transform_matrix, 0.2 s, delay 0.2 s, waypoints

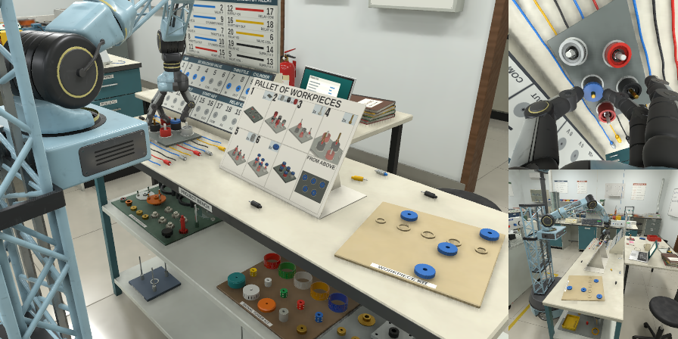R 690 470 64, -2 1 -100, -81 59 2, 33, tips 0 -29 176, 30 97 176, 0 27 178, -30 97 176. Base. Camera -310 -841 566, 68 62 -41, 67 -74 -1
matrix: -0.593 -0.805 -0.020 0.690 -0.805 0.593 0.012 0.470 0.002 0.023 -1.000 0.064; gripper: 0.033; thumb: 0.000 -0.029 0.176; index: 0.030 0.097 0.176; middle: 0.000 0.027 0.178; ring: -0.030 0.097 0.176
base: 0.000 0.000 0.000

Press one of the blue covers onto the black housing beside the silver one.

matrix: -0.602 -0.799 -0.016 0.689 -0.799 0.602 0.012 0.470 0.000 0.021 -1.000 0.067; gripper: 0.018; thumb: 0.000 -0.022 0.174; middle: 0.000 0.018 0.175
